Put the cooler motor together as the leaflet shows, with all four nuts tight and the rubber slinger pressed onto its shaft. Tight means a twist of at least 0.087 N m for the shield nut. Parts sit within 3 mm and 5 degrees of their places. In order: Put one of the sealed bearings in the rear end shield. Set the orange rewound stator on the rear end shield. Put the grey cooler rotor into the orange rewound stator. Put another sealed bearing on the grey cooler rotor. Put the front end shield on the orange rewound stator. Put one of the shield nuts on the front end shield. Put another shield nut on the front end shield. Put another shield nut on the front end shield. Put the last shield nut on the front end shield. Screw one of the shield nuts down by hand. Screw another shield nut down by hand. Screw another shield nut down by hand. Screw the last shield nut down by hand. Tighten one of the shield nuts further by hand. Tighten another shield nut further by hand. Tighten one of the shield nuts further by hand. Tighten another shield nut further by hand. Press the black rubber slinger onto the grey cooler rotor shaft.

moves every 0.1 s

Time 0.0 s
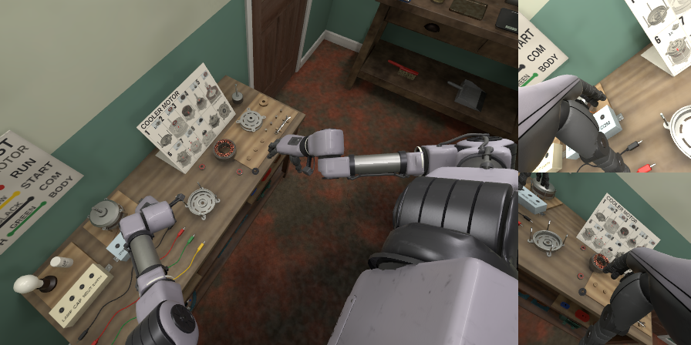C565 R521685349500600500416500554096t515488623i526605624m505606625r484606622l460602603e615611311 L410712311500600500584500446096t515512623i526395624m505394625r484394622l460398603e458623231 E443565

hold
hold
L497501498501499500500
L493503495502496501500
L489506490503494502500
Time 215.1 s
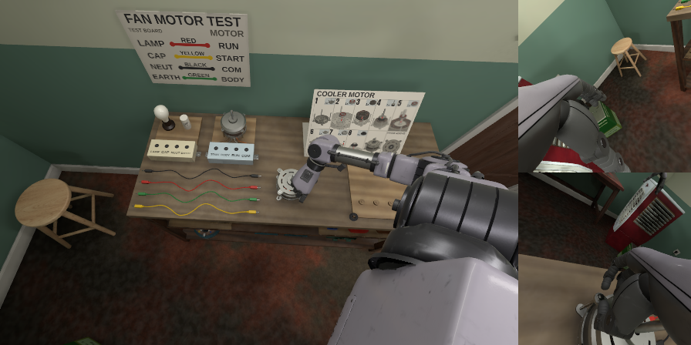C565 R545718332499600501453501412007t515531608i522562609m505544574r489540566l473538559e603628308 L424688164500600500591500458096t515512623i526395624m505394625r484394622l460398603e495607098 E443565

R500500498499440498500
R500502498500441498500
R501503498500445498500t500501500i500499500
R500502498499465498500t500504500i499495500
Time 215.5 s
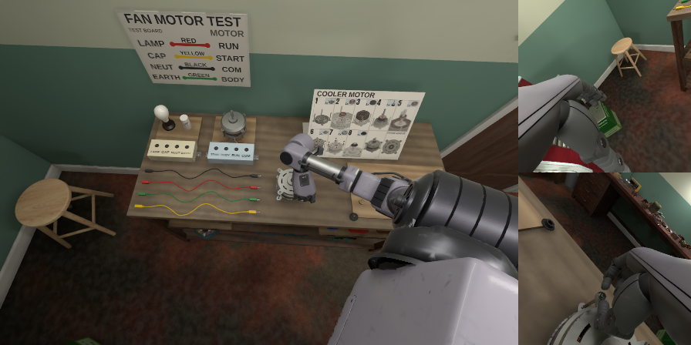C565 R545719332499600501535501406006t515531608i522562609m505544574r489540566l473538559e584642299 L424688164500600500591500458096t515512623i526395624m505394625r484394622l460398603e495607098 E443565

R499500499500486498500
Rt500504500i499495500
R501500499500500499500t500503500i499495500
R500500499i500497500
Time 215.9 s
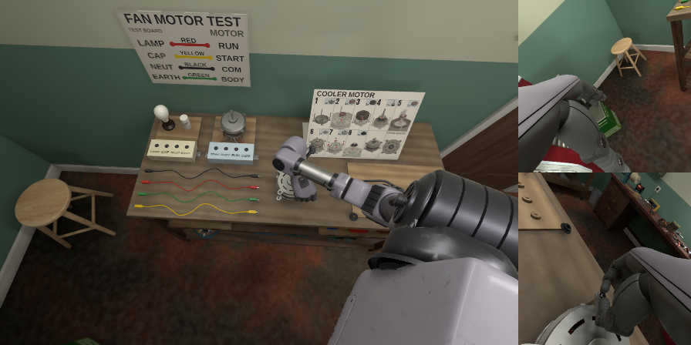C565 R545719331500600500546500411000t515536609i522556610m505544574r489540566l473538559e581644297 L424688164500600500591500458096t515512623i526395624m505394625r484394622l460398603e495607097 E443565

Rt500498500i500499500
Rt501502498i500497498m500500499
Rt501503498i500496497m500500497r500500498l500500498
Rt501504498i500495497r500500497
Ri500495498m500500497l500500498
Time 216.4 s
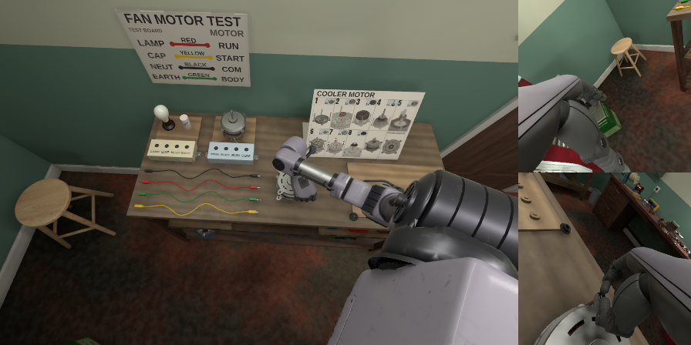C565 R545719331500600500546500411000t515536608i522555609m505544572r489540564l473538557e581644297 L424688164500600500591500458096t515512623i526395624m505394625r484394622l460398603e495607097 E443565

Rt501504499m500500497r500500497l500500498
Rt501505498i500494497m500500497r500500497l500500498
R499500501500504500500t501506498m500500497l500500498
R499501501500524500500i500493496m500500497r500501497l500500498
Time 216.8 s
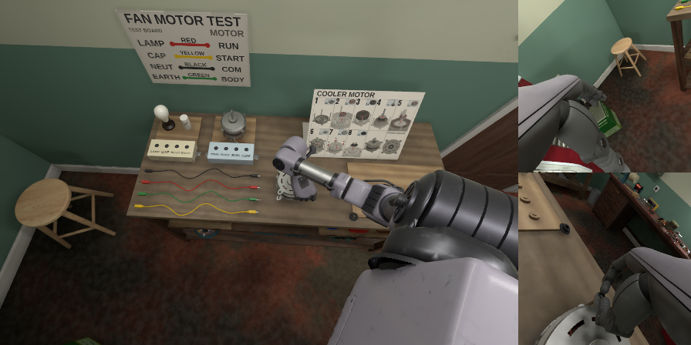C565 R545719331500600500544500410000t515536608i522555610m505544568r489540561l473538555e581644297 L424688164500600500591500458096t515512623i526395624m505394625r484394622l460398603e495607098 E443565

R499501502500546500500t501507497i499492495m500500497l500501498
R500501502500558500500i499491495m500500497r500501498l500501498
R500501502500559501500
R500501502500559501500m500501498r500501498l500501498
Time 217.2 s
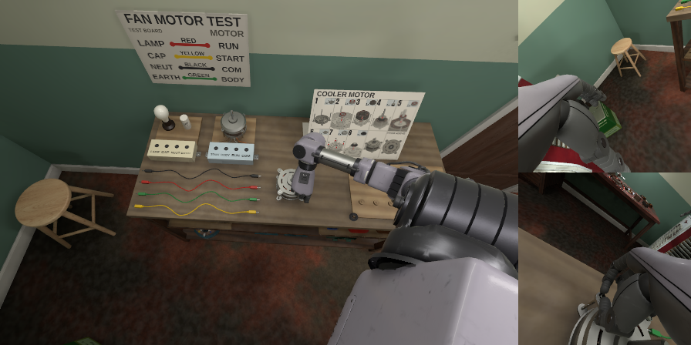C565 R545719332501600501471501404000t515536608i522555610m505544565r488541558l473539553e597633306 L424688164500600500591500458096t515512623i526395624m505394625r484394622l460398603e495607097 E443565

R500501502500560501500
R501501501500559501500
R502501501500558501500
R502501501500552501500
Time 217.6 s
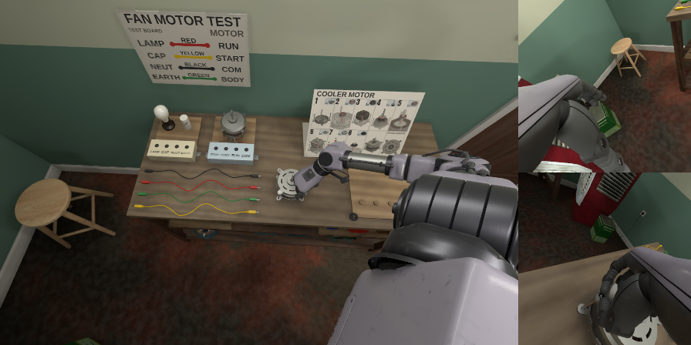C565 R545719333501600500409501459000t515536608i522555610m505545564r488542557l472540551e614619306 L424688164500600500591500458096t515512623i526395624m505394625r484394622l460398603e495607097 E443565

R502501501500547501500
R502501500500542501500
R501501500500539501500
R501501500501538500500
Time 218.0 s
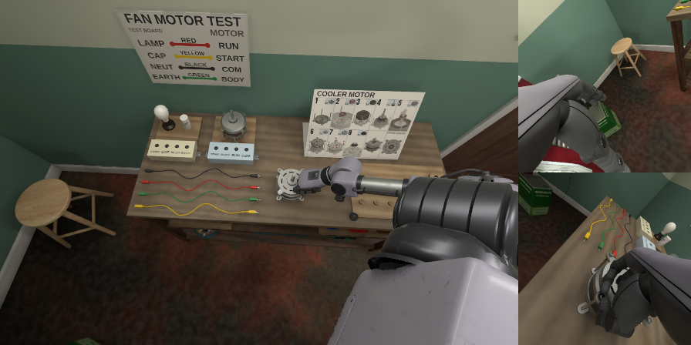C565 R546719334501600499402501522000t515536608i522555610m505545564r488542557l472540551e620620292 L424688164500600500591500458096t515512623i526395624m505394625r484394622l460398603e495607097 E443565

R501501499501537500500
R501501499501538501500
R501502499501538500500
R500502499501539500500
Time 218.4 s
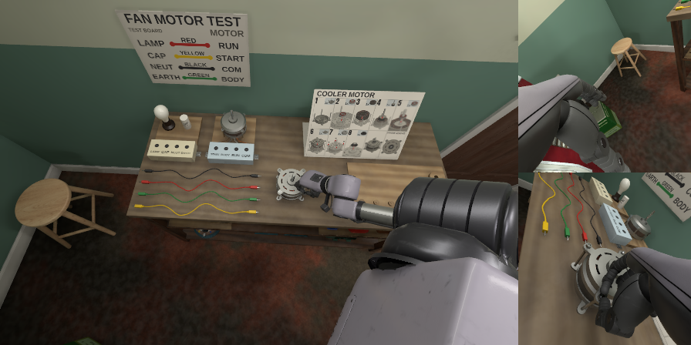C565 R546719334500600499428501570000t515535608i522555610m505545564r488542557l472540551e618628274 L424688164500600500591500458096t515512623i526395624m505394625r484394622l460398603e495607097 E443565

R501502498501545500500
R501502498501554500500
R500502498501559500500
R500502498501559500500
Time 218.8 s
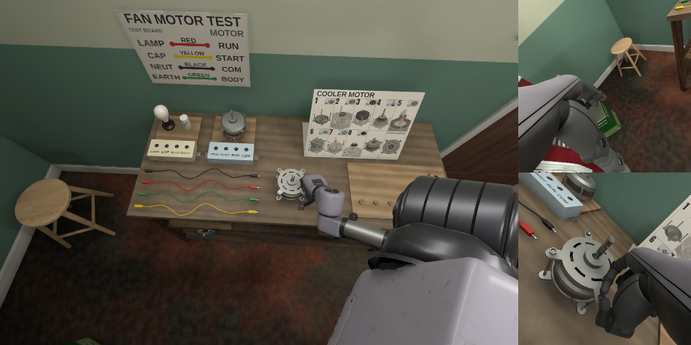C565 R547719333499600499495501600000t515535608i522554609m505545564r488542557l472540551e606637261 L424688164500600500591500458096t515512623i526395624m505394625r484394622l460398603e495607098 E443565

R500502498500559500500
R499502497500560499500
R498502498500559499500
R498502498500560499500t503509496m500500499r500501499
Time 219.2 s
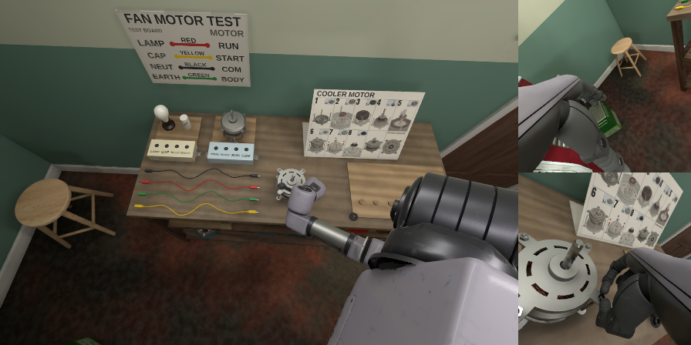C565 R547719332499600500573501568000t514535608i522554609m505545564r488542557l472540551e586647261 L424688164500600500591500458096t515512623i526395624m505394625r484394622l460398603e495607098 E443565

R498502498499560499500
R497501499499558499500t502508497i499494497
R498500500499540499500t501503499i500497499
R498498500t499500500i500499500m500500501r500499501
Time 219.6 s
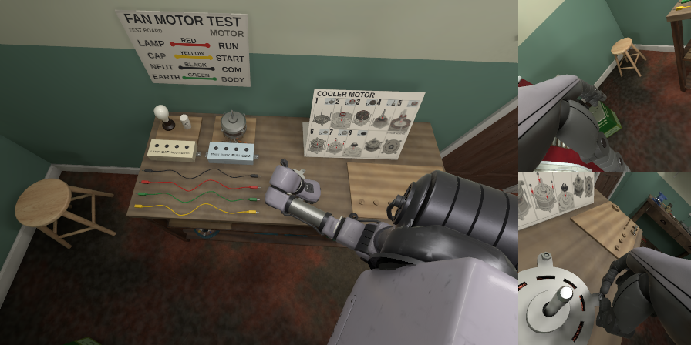C565 R546719331499600501600501499000t514535608i522554610m505545563r488543556l472540551e575651274 L424688164500600500591500458096t515512623i526395624m505394625r484394622l460398603e495607097 E443565

R500498501500484500500t500499500i500501500
R501499501500458500500t500498500
R502500500500444499500t500497500i500502499
R501500501500440500500t501495500i501506500m500499505r500499504l500499504
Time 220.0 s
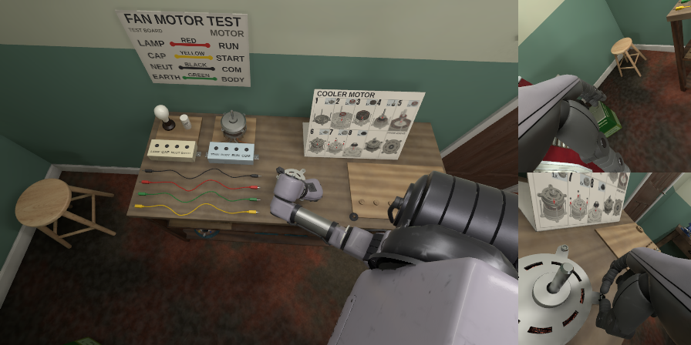C565 R547718332500600500589500545001t514534608i522556609m505545564r488542557l472540551e580649265 L424688164500600500591500458096t515512623i526395624m505394625r484394622l460398603e495607097 E443565

R501499502501440500500i501506500r500499505
R501499502501441500500t501499500m500499507r500498506l500499505
R500500501501439501500m500500506r500499505l500499504
R499500501500440501500r500499504l500499504
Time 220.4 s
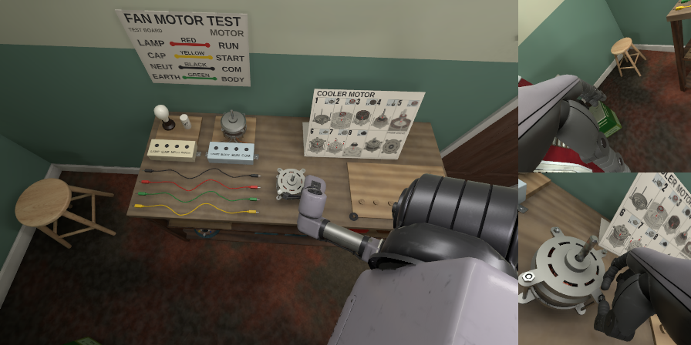C565 R547719333500600500522500597006t515531608i522562609m505543571r489540563l473538557e599641259 L424688164500600500591500458096t515512623i526395624m505394625r484394622l460398603e495607097 E443565

R499499501500441501500m500500503
R499499501500440501500
R499499501500448502500r500500501
R498499501500456502500
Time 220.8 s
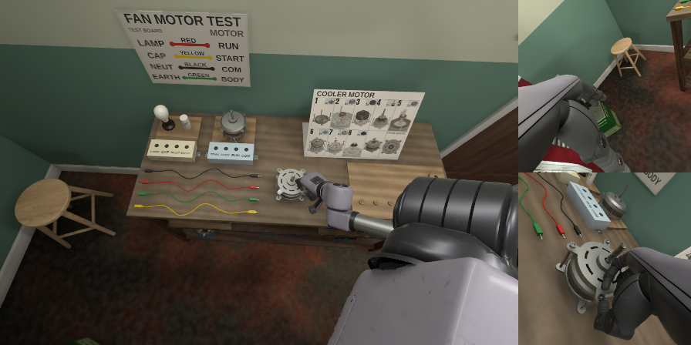C565 R546719333501600500443501583006t515531608i522562609m505543574r489540565l473538559e615630269 L424688164500600500591500458096t515512623i526395624m505394625r484394622l460398603e495607097 E443565

R498499501500460501500
R499499500500462501500
R500500500499462500500
R499499500499462500500
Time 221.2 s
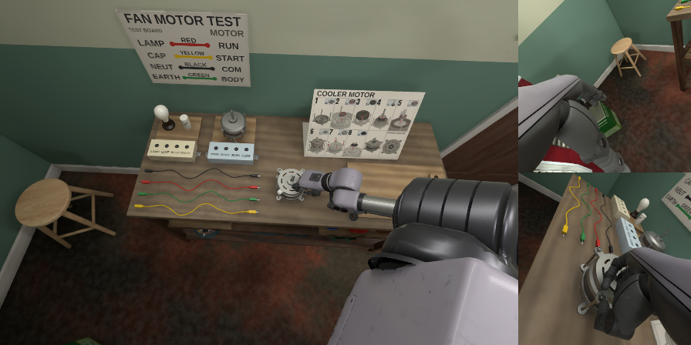C565 R546719333501600500408500539006t515531608i522562609m505543574r489540566l473538559e620623284 L424688164500600500591500458096t515512623i526395624m505394625r484394622l460398603e495607097 E443565

R498499500499462500500
R498499499499460500500
R498499499499458500500
R498499499499454500500
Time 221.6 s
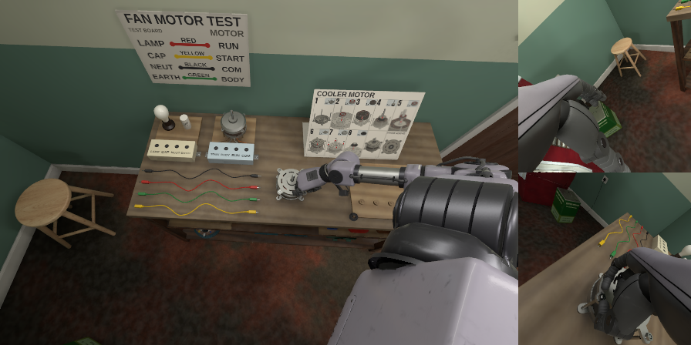C565 R545719333501600501402501482006t515531608i522562609m505543574r489540566l473538559e618617302 L424688164500600500591500458096t515512623i526395624m505394625r484394622l460398603e495607097 E443565

R498499498498447500500
R498498498498442500500
R498498498498441500500
R499499498499440499500
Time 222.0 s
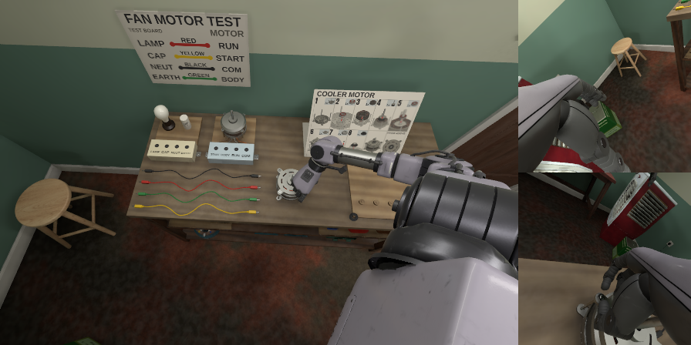C565 R545718333500600501436501423006t515531608i522562609m505543574r489540566l473538559e605626308 L424688164500600500591500458096t515512623i526395624m505394625r484394622l460398603e495607097 E443565

R500500498499440499500
R500501498500440498500
R501503498500440498500
R500503498499455498500t501504500i500496500
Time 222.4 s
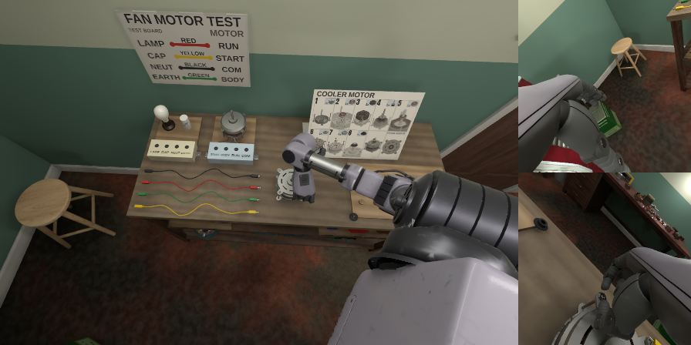C565 R545719332499600501529501404006t515531608i522562609m505543574r489540566l473538559e585641300 L424688164500600500591500458096t515512623i526395624m505394625r484394622l460398603e495607098 E443565

R499501498499480498500t500505500i499495500
R501499500500494498500
Rt500503500i500495500
Rt500498500i499495500
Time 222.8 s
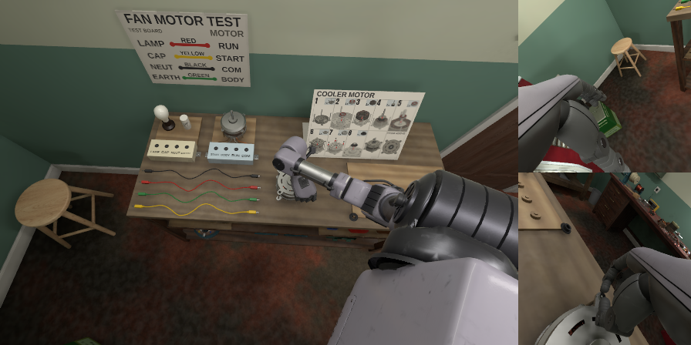C565 R545719331500600500547500411000t515536608i522556610m505543574r489540566l473538559e581644297 L424688164500600500591500458096t515512623i526395624m505394625r484394622l460398603e495607097 E443565

R500501500t500497500i499495500
Rt501501499i500498498
Rt501505498i500498497m500500498r500500498l500500498
Rt501506498i500497497m500500497r500500497
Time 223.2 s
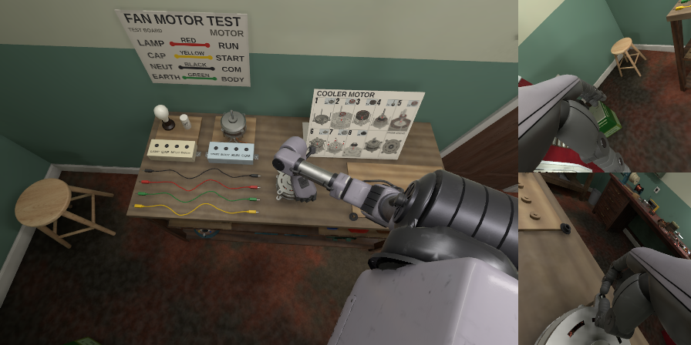C565 R545719331500600500546500411000t516535608i522555609m505543574r489540566l473538559e580644297 L424688164500600500591500458096t515512623i526395624m505394625r484394622l460398603e495607098 E443565

Rt501507498i500494497m500500497l500500497
Rm500500497r500500497
Rt501507497i500492496m500500497r500500497l500500498
Rt501508497m500500497l500500498
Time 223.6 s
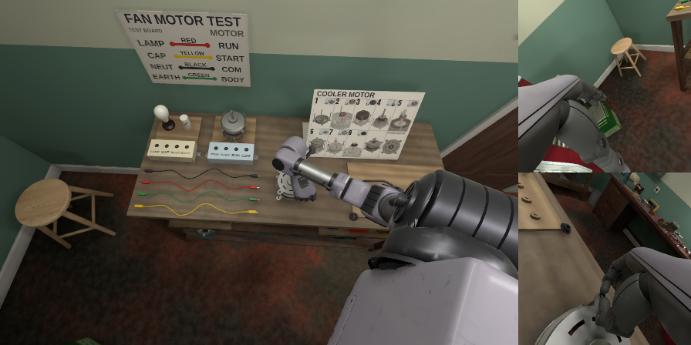C565 R545719331500600500546500411000t515536608i522555610m505544570r489540562l473538556e580644297 L424688164500600500591500458096t515512623i526395624m505394625r484394622l460398603e495607097 E443565

R500501500501515500500i499491495m500500497r500500497l500500498
R499501501501539500500
R499501501500554500500m500500497r500501497l500501498
R500501502499560501500
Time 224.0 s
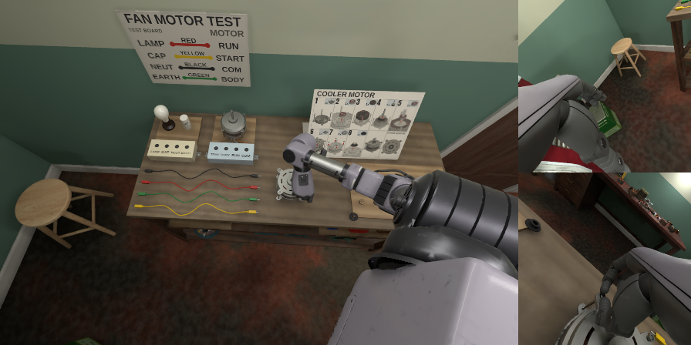C565 R545719332501600501501501400000t515536608i522555610m505544566r489540558l473538554e590638303 L424688164500600500591500458096t515512623i526395624m505394625r484394622l460398603e495607097 E443565

R500501502499559501500m500500497r500501498l500501498
R500501501500559501500
R501501501500559501500
R501501501500560501500m500501499r500502499l500501499
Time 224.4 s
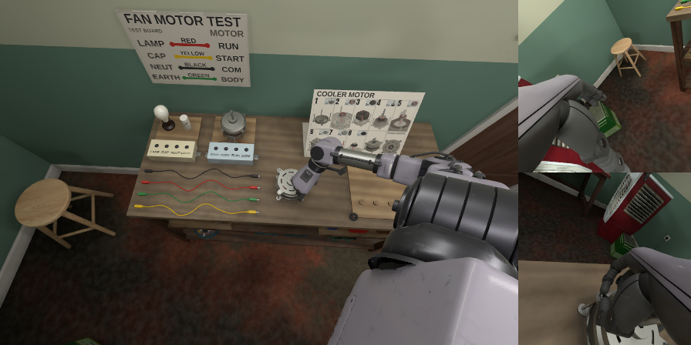C565 R545719333501600500425501434000t515536608i522555610m505544563r488541557l473539552e609623307 L424688164500600500591500458096t515512623i526395624m505394625r484394622l460398603e495607097 E443565

R502501501500556501500
R502502500500547501500
R502502500500543501500
R502502500500540500500
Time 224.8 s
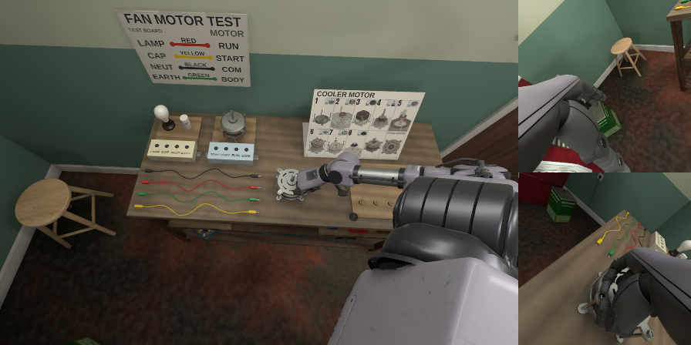C565 R545719333501600499400501494000t515536608i522555610m505545563r488543556l472540551e619618298 L424688164500600500591500458096t515512623i526395624m505394625r484394622l460398603e495607097 E443565

R502501499501539500500
R501501499501538501500
R501501499501537501500
R501502499501538500500
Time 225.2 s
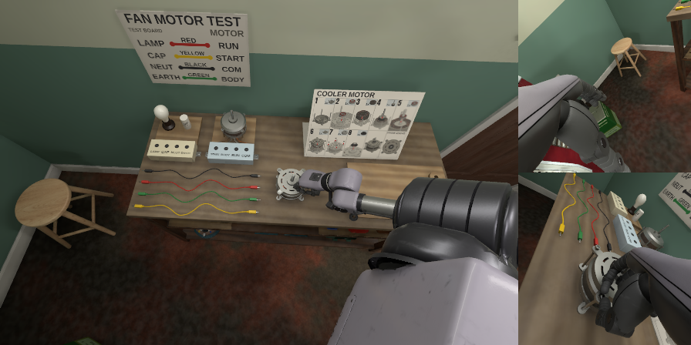C565 R546719334500600499416501555000t515536608i522555610m505545563r488543556l472540551e619625279 L424688164500600500591500458096t515512623i526395624m505394625r484394622l460398603e495607097 E443565

R501502499501538500500
R501502499501543500500
R501502498500550500500
R501502498500557500500
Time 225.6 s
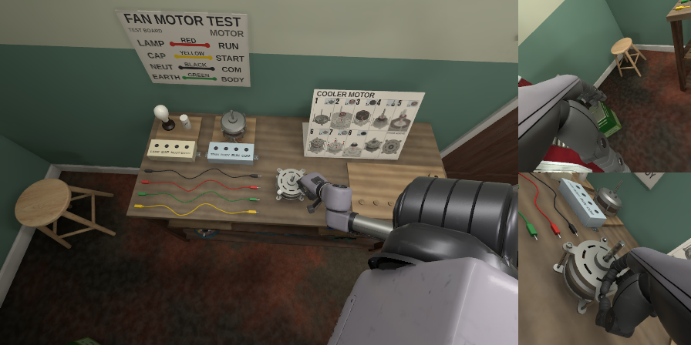C565 R546719333500600499465501594000t515536608i522555610m505545563r488543556l472540551e612633265 L424688164500600500591500458096t515512623i526395624m505394625r484394622l460398603e495607097 E443565

R500502498501559500500
R500502498501560499500
R500502498500560499500
R499502498500559499500
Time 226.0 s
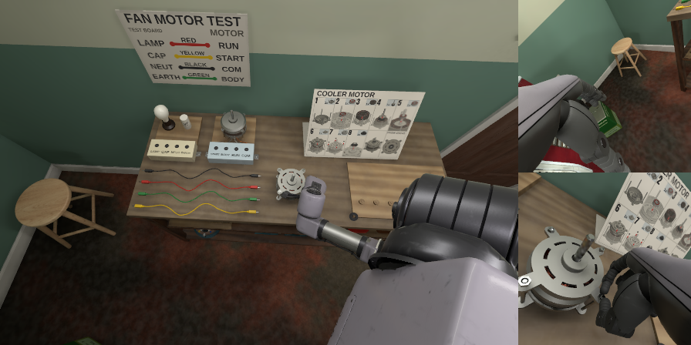C565 R547719332499600500549501587000t514535608i522555610m505545563r488543556l472540551e593644259 L424688164500600500591500458096t515512623i526395624m505394625r484394622l460398603e495607098 E443565

R499502498500559499500
R498502498500560499500
R498502498499561499500
R498500499499549499500t502505498i500495497
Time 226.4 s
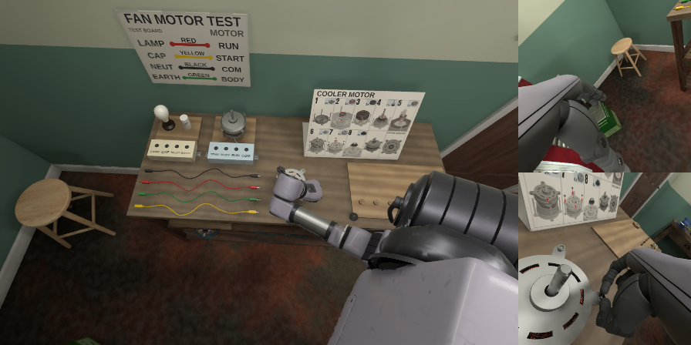C565 R547719331499600501598501519000t514535608i522555609m505545563r488543556l472540551e577650270 L424688164500600500591500458096t515512623i526395624m505394625r484394622l460398603e495607098 E443565

R498498500499526499500t500501500i500499500
R499498500500497500500t500499500i500501500
R500498501500468500500
R501500501500448500500t500498500i500501500
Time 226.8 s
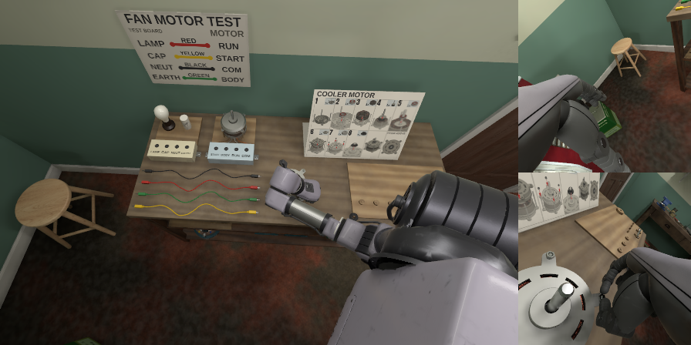C565 R546718332499600501599501517000t514535608i522555610m505545563r488543556l472540551e576651270 L424688164500600500591500458096t515512623i526395624m505394625r484394622l460398603e495607097 E443565

R502501500500441499500t500497500i500503500m500500501r500499501l500500501
R502500501500441500500t501495500i501507500m500499504r500499503l500499503
R501500502501441500500t501497500i501508500r500499503
R501500502501441501500i501504500m500500506r500499505l500499504
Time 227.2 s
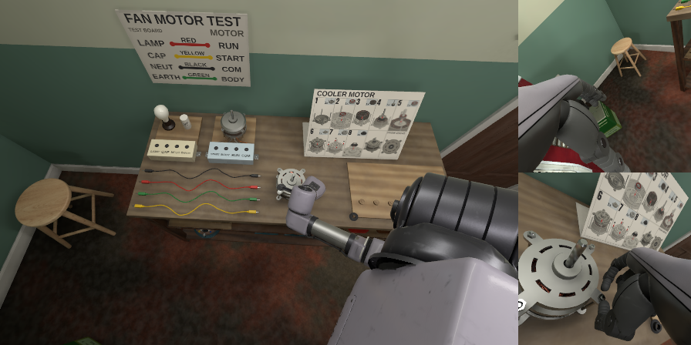C565 R547719333500600499552500586007t515531608i522561609m505544566r488542558l473539553e591645259 L424688164500600500591500458096t515512623i526395624m505394625r484394622l460398603e495607097 E443565

R500500501500439501500m500500506r500499505l500499504
R500499501500439501500i500499500m500500506r500499505l500499504
R499499501500440501500r500499504l500499503
R498499501500444502500m500500502r500499503
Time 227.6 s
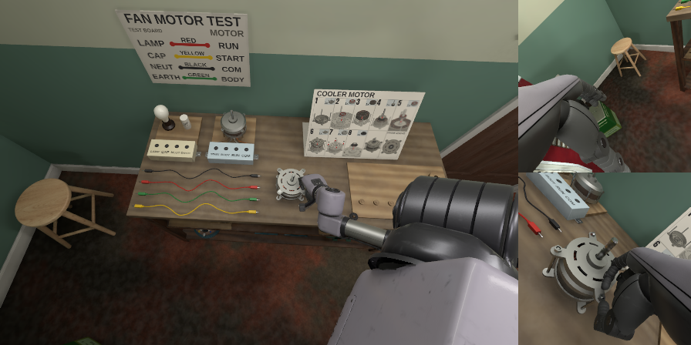C565 R546719333501600499467501594007t515531608i522562609m505544573r489541564l473538558e611634264 L424688164500600500591500458096t515512623i526395624m505394625r484394622l460398603e495607097 E443565

R498499501500452502500m500500501l500500501
R499499501500458501500m500500501l500500501
R499500500499461501500
R499500501499462501500
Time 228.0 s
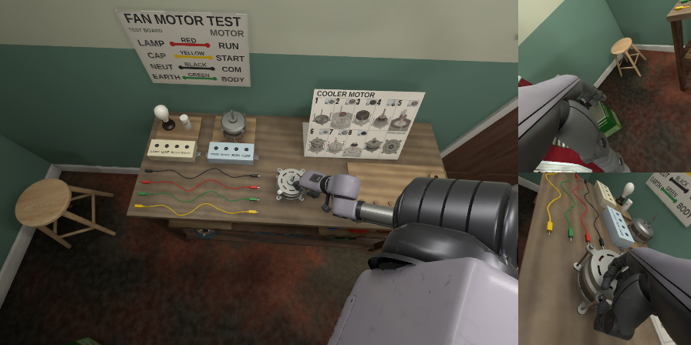C565 R546719333501600500417501556007t515531608i522562609m505544574r489540566l473538559e619626278 L424688164500600500591500458096t515512623i526395624m505394625r484394622l460398603e495607097 E443565

R499499501499463501500
R499499500499463500500
R499500499499461500500
R498499499499459500500
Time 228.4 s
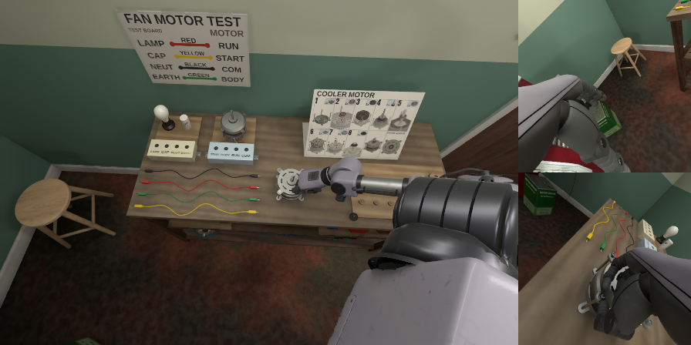C565 R546719333501600500400501504007t515531608i522562609m505544574r489540566l473538560e619619297 L424688164500600500591500458096t515512623i526395624m505394625r484394622l460398603e495607097 E443565

R497498499499456500500
R497499499499450500500
R498499498498444500500
R498499497498441500500
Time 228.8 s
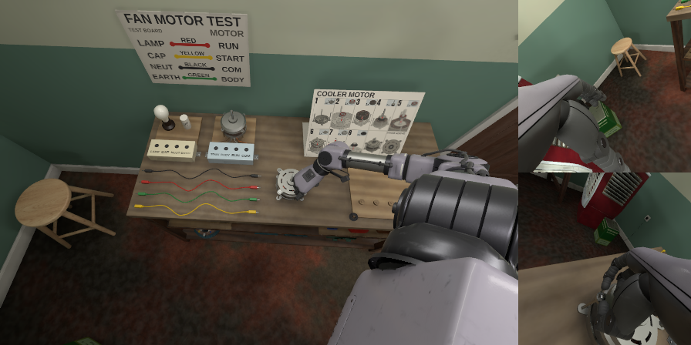C565 R545719333500600501423501436007t515531608i522562609m505544574r489540566l473538560e610622307 L424688164500600500591500458096t515512623i526395624m505394625r484394622l460398603e495607097 E443565

R499499497499441499500
R500500497499440499500
R501500498499440499500
R501502499499440498500
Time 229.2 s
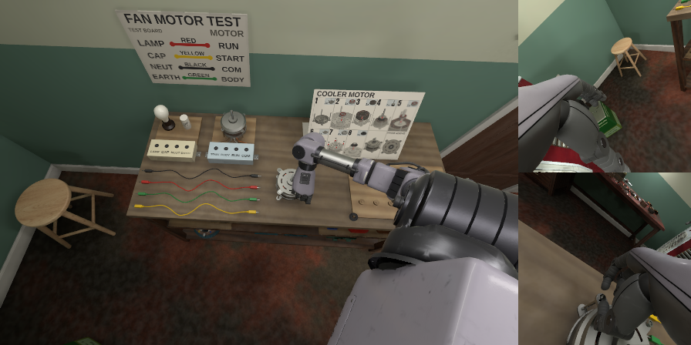C565 R545719332498600501500501400007t515531608i522562609m505544574r489540566l473538560e592636304 L424688164500600500591500458096t515512623i526395624m505394625r484394622l460398603e495607098 E443565

R501503498500448498500t501502500i500498500
R499501498500469498500t500505500i499495500
R500500499500490498500
Ri500495500
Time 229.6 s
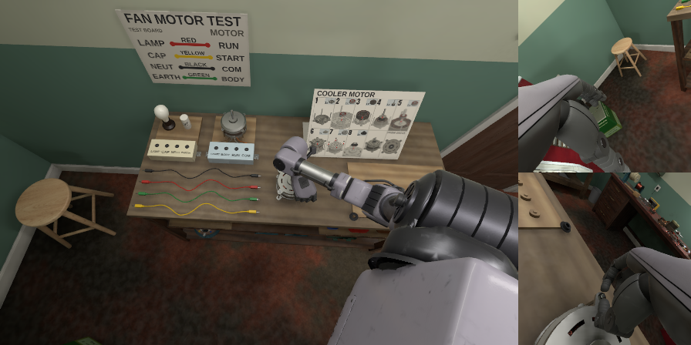C565 R545720331499600500546501411001t515534608i522558610m505544574r489540566l473538560e581644297 L424688164500600500591500458096t515512623i526395624m505394625r484394622l460398603e495607098 E443565

Rt500503500i499495500
Ri499495500
Rt500498500i499495500
Rt501502499i500497498
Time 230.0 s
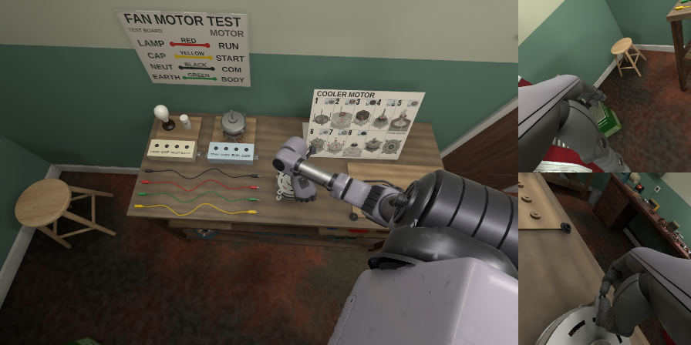C565 R545719331500600500546500411000t515535609i521554610m505544574r489540566l473538560e581644297 L424688164500600500591500458096t515512623i526395624m505394625r484394622l460398603e495607097 E443565

Rt501506497i499494496m500500497r500501498l500500498
Rt502509496i500494495r500500497
Rt501509496i499493495m500500497l500500497
R500500500500507500500m500500497r500500497
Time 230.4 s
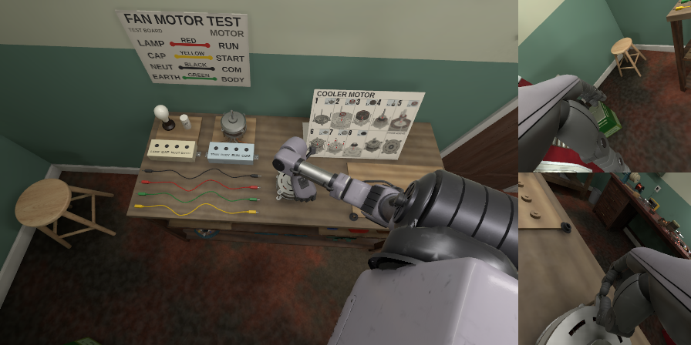C565 R545720331500600500546500411000t515537607i521553610m505544571r489540563l473538557e580644297 L424688164500600500591500458096t515512623i526395624m505394625r484394622l460398603e495607097 E443565

R500500501500529500500t502508497m500500497r500500497l500500498
R500500501500549500500i499492495m500500497l500500498
R500500502499558500500m500500497r500500497l500500498
R501500502499560500500m500500497l500500498
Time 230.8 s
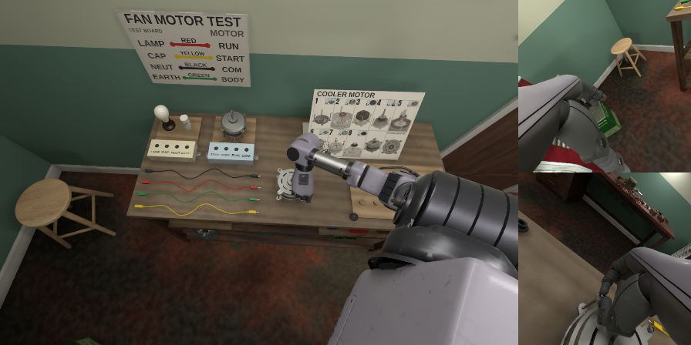C565 R545720332501600501489501401000t513538607i521553610m505544567r489540560l473538555e593636304 L424688164500600500591500458096t515512623i526395624m505394625r484394622l460398603e495607097 E443565

R501501502500559501500m500500497r500501497l500501498
R501501502500559501500m500500497l500501498
R502501503500560501500m500501498r500501498l500501498
R502501503500558501500m500501498r500501499
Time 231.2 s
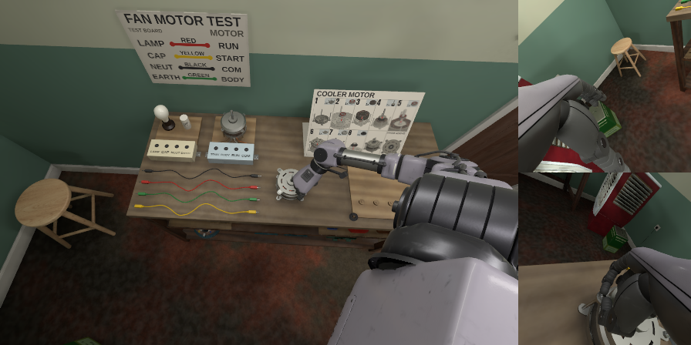C565 R545720333501600500417501444000t513537608i521553610m505544564r488541557l473539552e611622307 L424688164500600500591500458096t515512623i526395624m505394625r484394622l460398603e495607097 E443565

R502501502500551501500
R502501502501546500500r500502499l500501499
R502501502501543500500
R502501501501539501500
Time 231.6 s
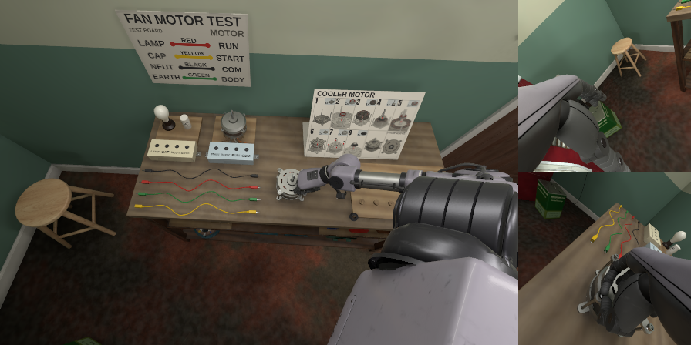C565 R545719334501600499401501511000t513538608i521553609m505545563r488543556l472539551e619620295 L424688164500600500591500458096t515512623i526395624m505394625r484394622l460398603e495607097 E443565

R502501500501537501500
R501501500501537500500
R500500500501536500500l500501500
R500500500501536500500i499490494
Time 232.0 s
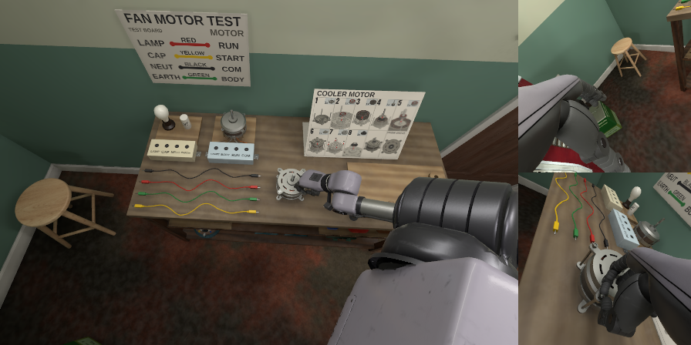C565 R546720334501600498420502560000t513538608i521553610m505545563r488543556l472540551e618626277 L424688164500600500591500458096t515512623i526395624m505394625r484394622l460398603e495607098 E443565

R500501500501539500500
R501501499501547500500
R501501499502554500500t504509496
R501501499502560500500
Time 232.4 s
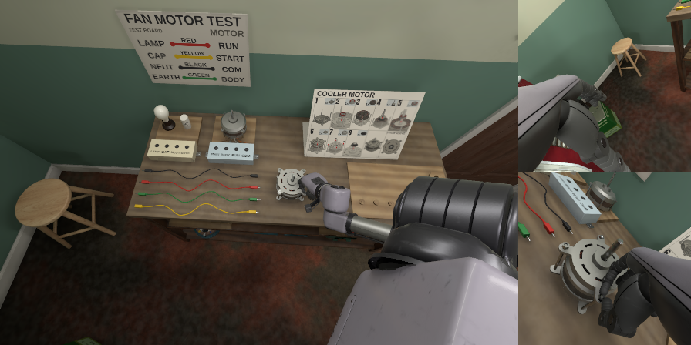C565 R547720333500600499473501596000t512537608i521553611m505545563r488543556l472541551e610634264 L424688164500600500591500458096t515512623i526395624m505394625r484394622l460398603e495607098 E443565

R501501499501562500500
R500501498501562499500
R498501497500557499500t505506498i500495497m500500502r500499502l500499501
R496501498500535499500t503501500i500501500m500499504r500498504l500498503
